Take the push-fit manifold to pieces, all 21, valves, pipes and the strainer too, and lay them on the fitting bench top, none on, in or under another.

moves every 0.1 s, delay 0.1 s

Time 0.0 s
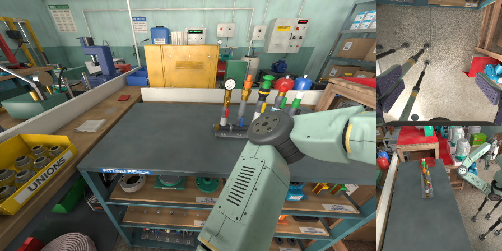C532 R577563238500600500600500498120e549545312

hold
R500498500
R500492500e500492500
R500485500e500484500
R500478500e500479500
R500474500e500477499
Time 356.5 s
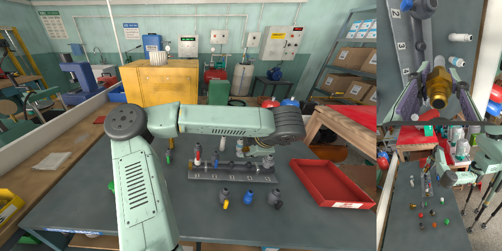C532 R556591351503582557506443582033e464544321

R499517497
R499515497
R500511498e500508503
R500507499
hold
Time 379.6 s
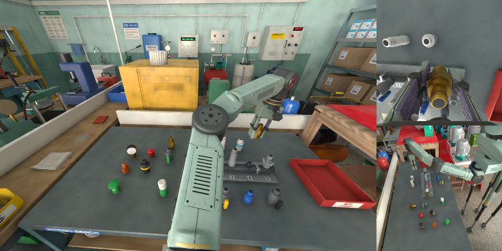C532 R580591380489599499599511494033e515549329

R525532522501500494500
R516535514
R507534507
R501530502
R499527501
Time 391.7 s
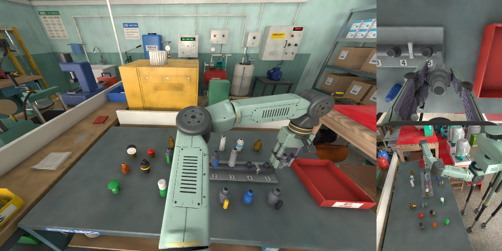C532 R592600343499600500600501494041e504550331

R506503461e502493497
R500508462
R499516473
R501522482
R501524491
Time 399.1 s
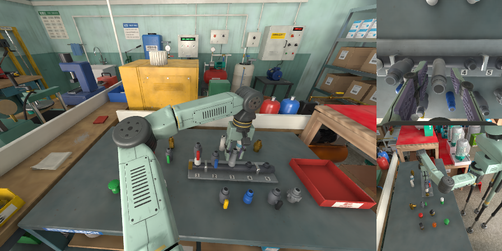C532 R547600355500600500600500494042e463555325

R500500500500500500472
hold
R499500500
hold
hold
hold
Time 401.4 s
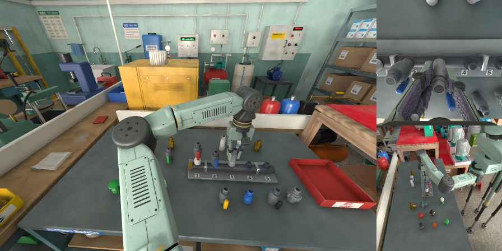C532 R547600355500600500600500494023e463555324

R500492499
R500496499
R500497499
R500496499
R500496499
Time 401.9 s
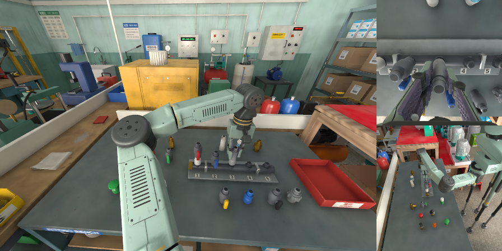C532 R547597355500600500600500494023e463554324

R500495500
R500495501
R500495500
R500495500
hold
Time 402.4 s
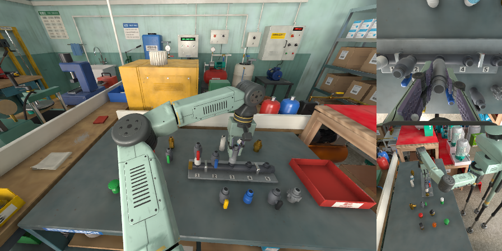C532 R547595355500600500600500494023e464553324

hold
R500499500
hold
hold
hold
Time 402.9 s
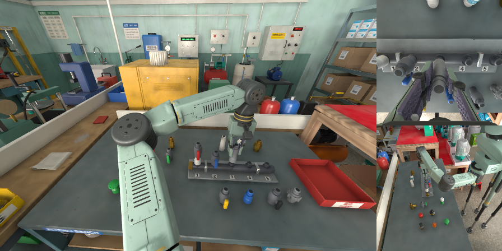C532 R547594355500600500600500494023e464552324

R499496501
R498492503
R496493510
R494497518
R491499526
R488499530
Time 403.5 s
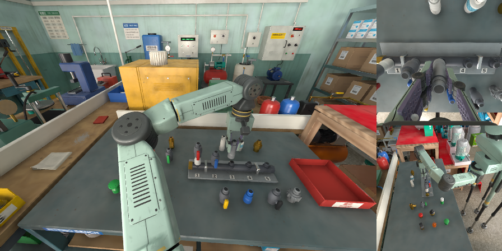C532 R545591359500600499600500494023e465552324

R481500533
R474501534
R467502532
R466503529
R469505529
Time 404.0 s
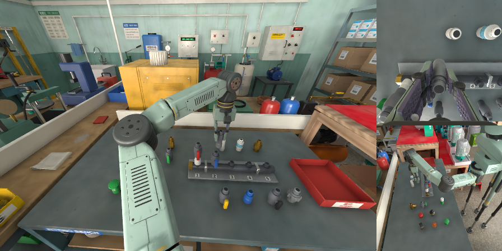C532 R533591376500600499600500494023e464554324

R476508528
R485514524
R494519517
R499522510
R501523504
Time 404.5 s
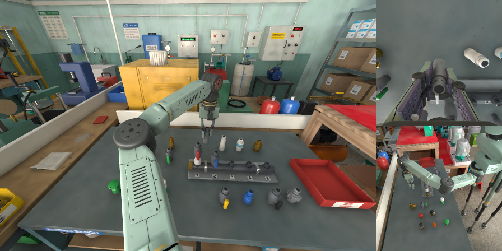C532 R522598390500600499600500494023e463558325

R500520501
R499516500
R500512500
R500508500
R500504500
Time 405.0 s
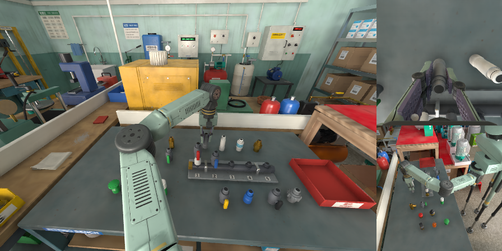C532 R522607391500600500600500494023e462563326

hold
hold
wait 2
R500501501
R500502501
hold
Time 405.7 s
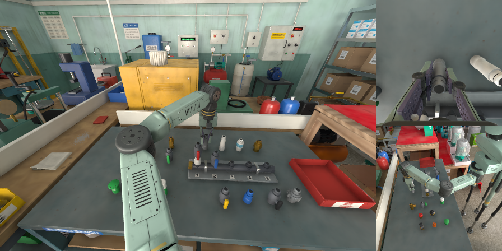C532 R522609391500600500600500494023e462563326

R500502500
R500503500
R500503501
R500502501
R500502501
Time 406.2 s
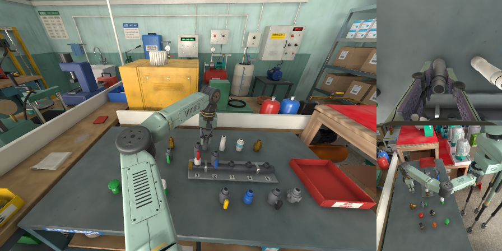C532 R522610392500600500600500494023e462564326

R500502500
R500502500
R500502499
R500502499
R499503500
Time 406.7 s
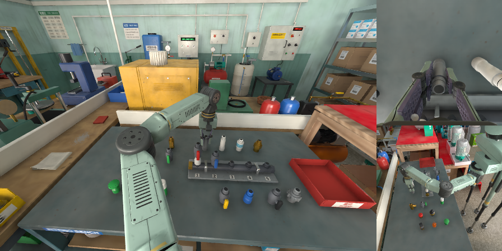C532 R522611392500600500600500494023e462564326

R499504500
R500500500
hold
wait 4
R499500500500500500517
hold
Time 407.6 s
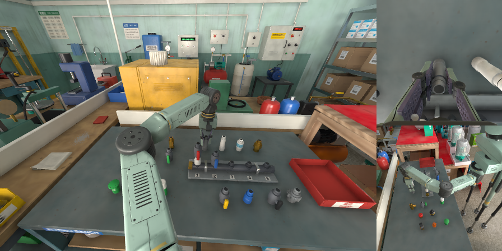C532 R522611392500600500600500494023e462564326

R500500500
hold
hold
hold
hold
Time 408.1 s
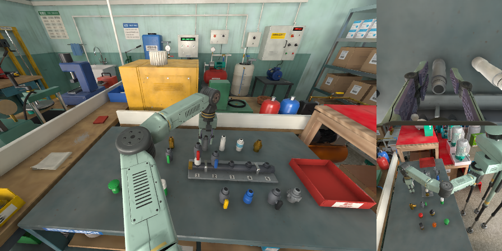C532 R522611392500600500600500494040e461564326

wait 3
R500495500
R500488500
R500481499
R501476499
R501470500
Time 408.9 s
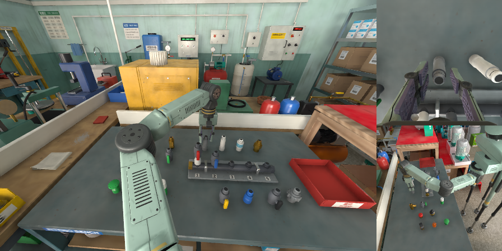C532 R522605391500600500600500494040e462562326

R501464499
R499460497
R498458493500500500512
R494463482
R490472472
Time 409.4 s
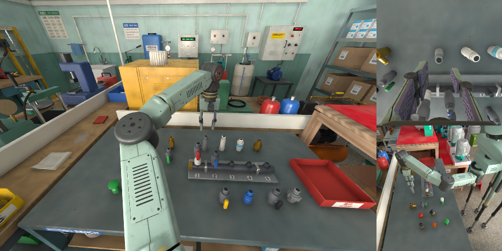C532 R522584389500600500600500494045e465552325

R487484466
R486493465
R487499466
R487502467
R488503469
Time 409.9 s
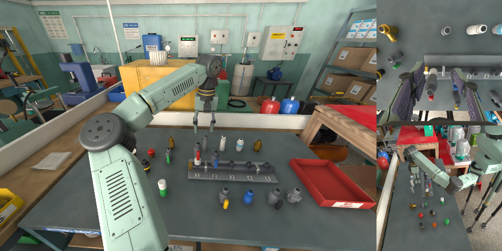C532 R515578371500600501600500494052e452548316

R490503472
R492506475
R492511480e484498485
R495517488e489493486
R498520495
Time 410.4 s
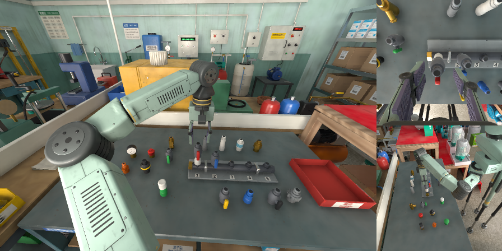C532 R510582358500600500600500494052e441549308

R499520499
R499519500
R500516500
R501515499
R500513500
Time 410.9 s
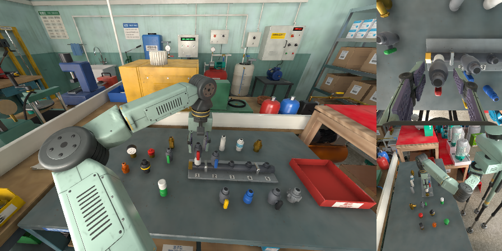C532 R510592357500600500600500494052e438551306

R500512501
R500509501
R500507501
hold
R500501500
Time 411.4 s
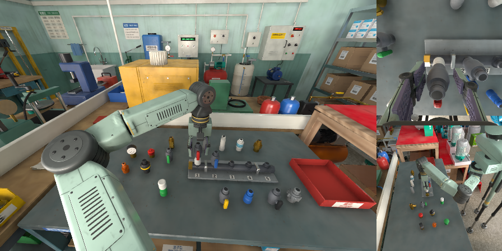C532 R510597357500600500600500494052e437554306

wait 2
R499500500500500500471
R498500500
hold
R499500500
hold
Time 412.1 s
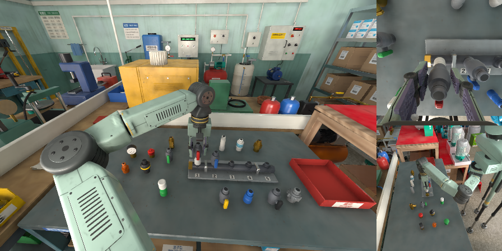C532 R509597357500600500600500494037e437554306

hold
hold
hold
hold
R499499500500500498500
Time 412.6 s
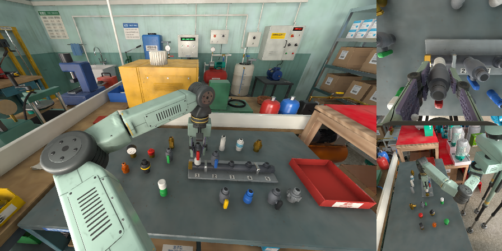C532 R509597357500600500600500494033e437554306

R498498500500500495500
R497498500500500494500
R497497500500500494500
R496497500500500493500
R496497500500500493500
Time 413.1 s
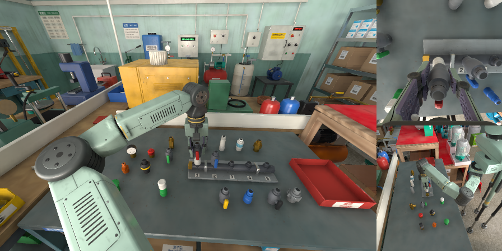C532 R508597357508600500600492494033e434557304

R495497500500500493500
R495497500500499493500
R495497500500499493500
R495497500500500493500
R494497500500500493500
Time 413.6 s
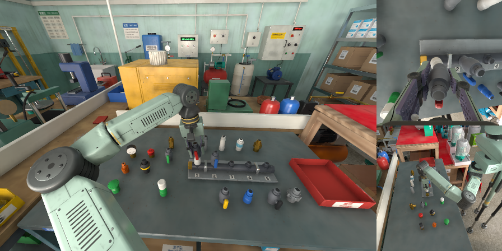C532 R508597357519598500598481494033e430562301

R493497500500500492500
R492497500500500492500
R492497500500499492500
R492496500500499493500
R492496500
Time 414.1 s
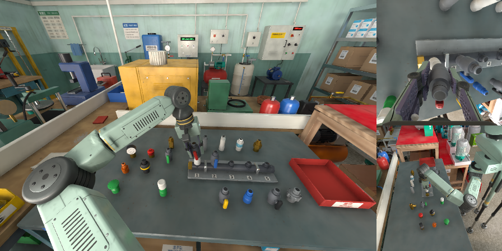C532 R507597357529596499595471494033e426568299

R492497500499499496500
R493497500500499495500
R493497500
R493497500500500496500
Re496502494
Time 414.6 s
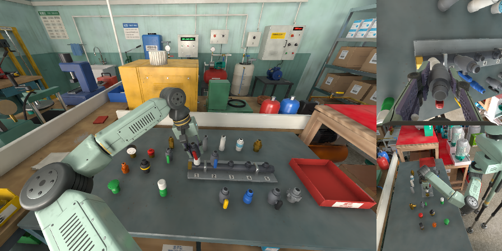C532 R506597357534594500594466494033e425570297

R493497500
hold
hold
hold
R494497500
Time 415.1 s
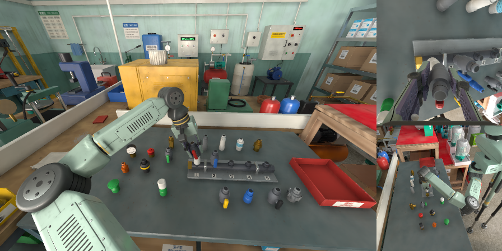C532 R506596357536593499593464493033e425570297

hold
hold
hold
R495497500
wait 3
R496497501
hold
hold
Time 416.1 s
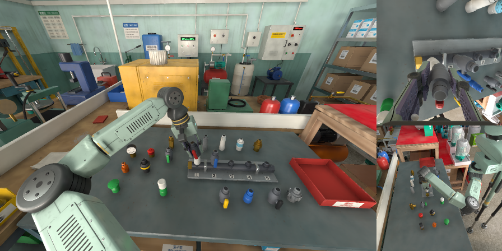C532 R506596357536593499593464493033e425570297

R496497501500499500500
R495496501
hold
hold
R495496500
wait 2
R495496500
hold
R495495500
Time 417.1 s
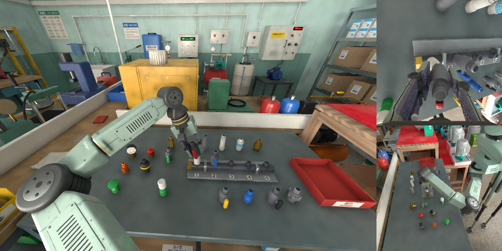C532 R506595357537593499593463494033e425570296

hold
hold
R495496500
R494496500
hold
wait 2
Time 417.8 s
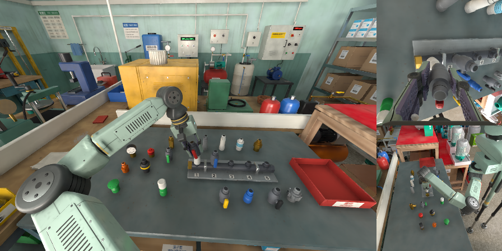C532 R506595357537593499593463494033e424570296

hold
hold
R494496500
hold
R494496500
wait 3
R497498500
R499497500
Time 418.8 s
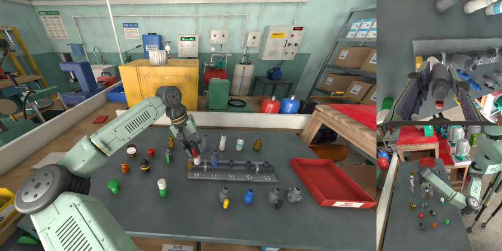C532 R506594357538593499592462494033e424570296

R500496500
R503495499
R502494500
R501494500
R500496500
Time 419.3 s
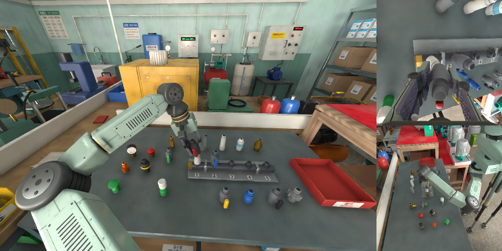C532 R506592357536593499593464494033e425568297

hold
R500499500
hold
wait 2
R500495500
R498491499
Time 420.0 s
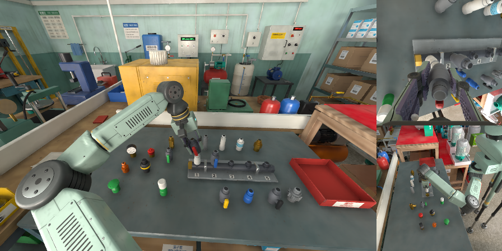C532 R506591357536593499593464494033e426567297

R491492497
R483496495
R476500494500500503500
R471502492500500507500
R466503489500500512500e492482481
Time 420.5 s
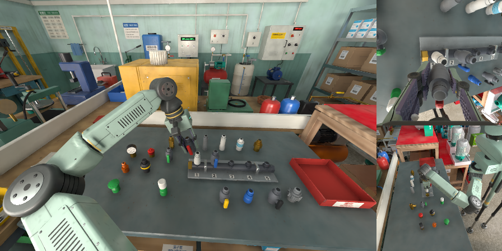C532 R500588355535594500594465494033e423567293

R462505488500500516500e493467476
R463512488500500517500
R467520489500500516500e496486483
R475528493500500514500
R485530495500500510500
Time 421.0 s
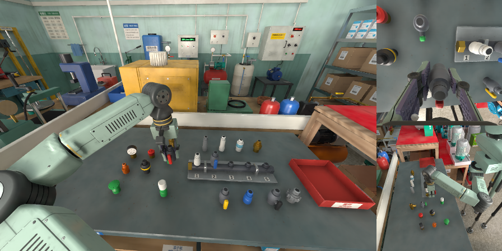C532 R480595349509600500599491494033e419558282

R494529498
R499526501
R500523501
R501520500500500500500
R500516500
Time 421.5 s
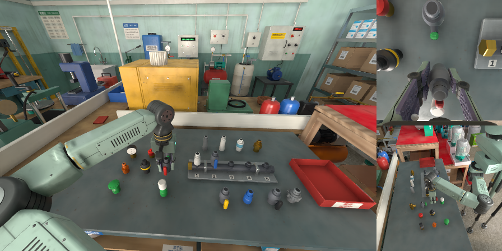C532 R477610348500600500600500494033e418562281

R500512501
R500509501
R500506500
R500504500
hold
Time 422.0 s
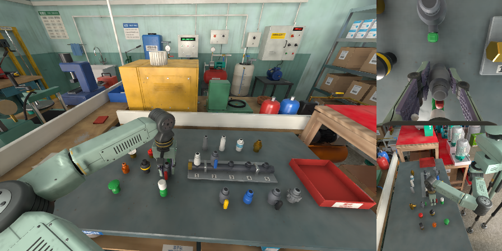C532 R477617349500600500600500494033e417565281

hold
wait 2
R500501500
R500502501
R500503501
R500503500
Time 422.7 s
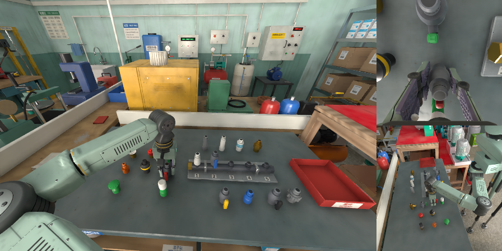C532 R476618349500600500600500494033e417566281

R500502499
R500501499
R500502500
R500502501
R500502501
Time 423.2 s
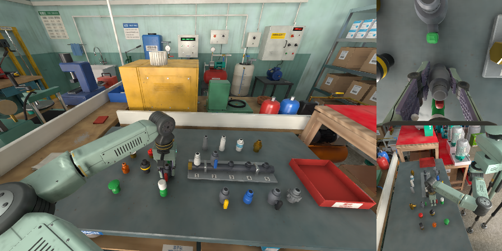C532 R476619349500600500600500494033e417566281

R500500500
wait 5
R500500500500500500517
hold
hold
hold
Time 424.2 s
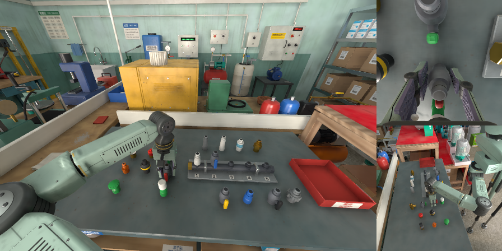C532 R476619349500600500600500494046e417566281

hold
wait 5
R500494500
R500487500
R500480500
R499475500
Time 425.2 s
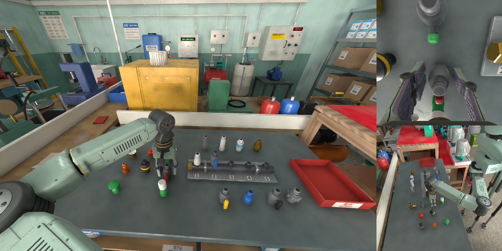C532 R476616349500600500600500494050e417565281

R499468500
R500462501
R509462503
R519467505500500500491
R528478507
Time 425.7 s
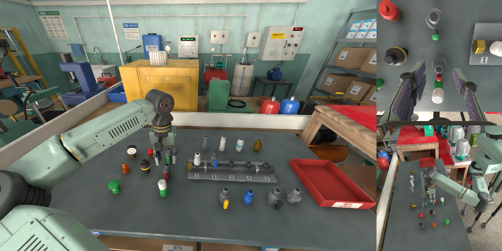C532 R478598349500600500600500494050e420556282

R534491508
R535498510
R533501510
R531501509500500500500
R529501508
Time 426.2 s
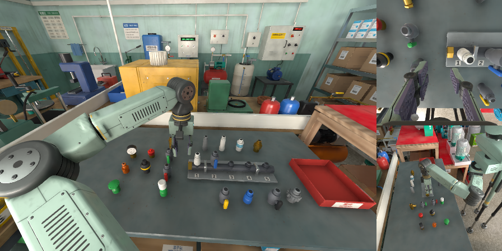C532 R495592354500600500600500494041e429550295

R527502507
R524503506
R517509504e509499509
R509515502
R502516500
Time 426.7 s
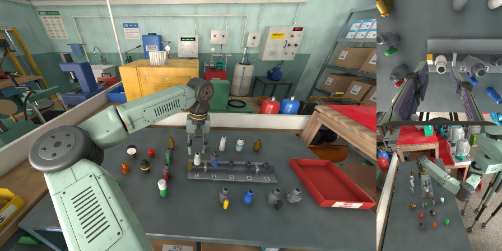C532 R508594357500600500600500494041e437549304

R500516500
R499514500
R500512500
R500510500
R499507500
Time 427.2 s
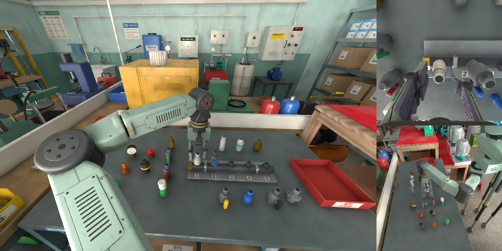C532 R509602357500600500600500494041e436552305

R499504500
hold
hold
hold
R500499500500500500473
hold
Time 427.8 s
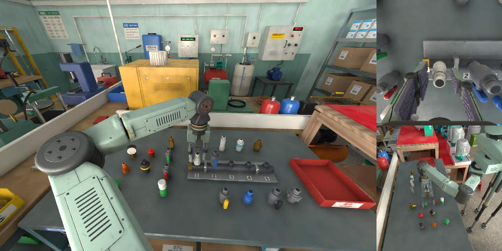C532 R509604357500600500600500494041e436553305

hold
hold
hold
R500500500
hold
